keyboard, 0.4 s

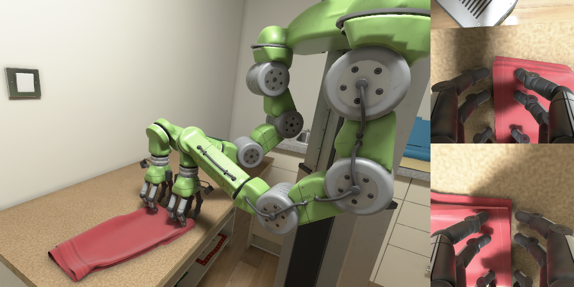R -159 438 700, -1 100 -2, 53 2 85, 35, tips 18 -25 146, 18 25 147, -18 25 147, -18 -25 147. L -56 439 636, -1 100 -1, -53 -2 -85, 34, tips 18 25 146, 18 -25 147, -18 -25 146, -18 25 146. Base. Camera 466, 3 28 96, 100 -10 0

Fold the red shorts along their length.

R> f11 w1 k2 j1 L> d1 f12 w1 k2 j1
